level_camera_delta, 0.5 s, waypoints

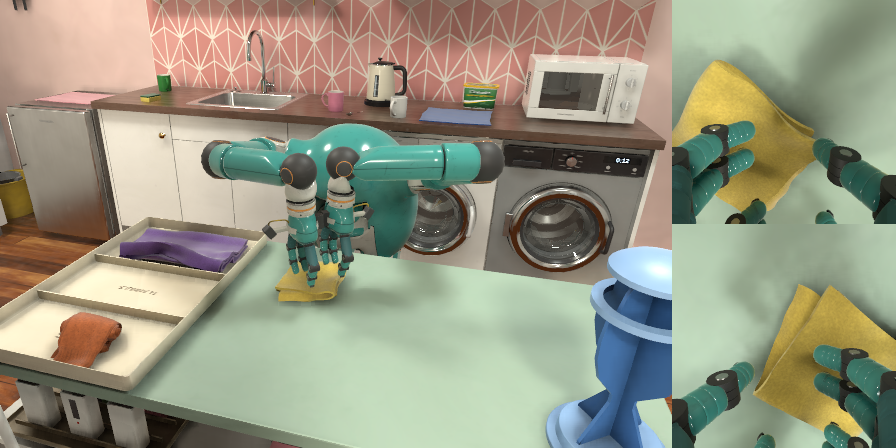R -61 534 933, 4 100 4, -42 -2 91, 44, tips 0 -31 146, 12 30 147, -12 30 147. L 5 534 974, -5 100 0, 41 3 -91, 43, tips 0 30 145, 12 -29 147, -12 -30 146. Base. Camera 1408, 0 41 91, 100 -1 0

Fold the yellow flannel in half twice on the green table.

R472504494501542500498t500501500i500499500m500499500 L487504474500543500498t500500500i500501500m500501500 B500500500
